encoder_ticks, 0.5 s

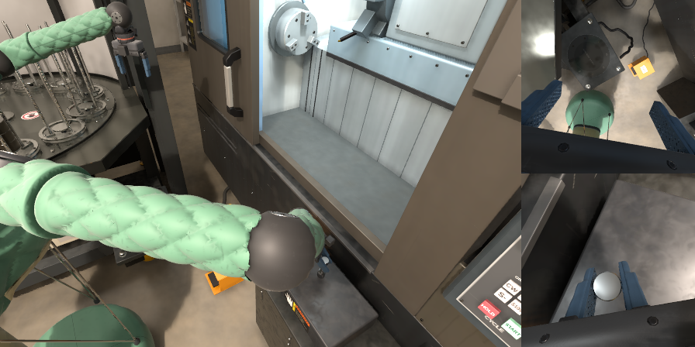R joints 38 96 -81 99 49 -63 129, 414 -912 699, -10 -56 -82, -98 18 0, 27. L joints 91 23 -74 90 90 -106 68, 808 -19 1146, 0 0 -100, 0 -100 0, 110. Torso joints 653. Camera -177 -833 1580, 74 20 -64, 27 -96 0
2485,3137,1121,3177,2603,1329,3511,27,3078,2304,1209,3075,3076,839,2820,110,653

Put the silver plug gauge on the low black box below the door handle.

2484,3136,1121,3177,2602,1330,3512,0,3078,2305,1210,3076,3076,839,2821,110,653
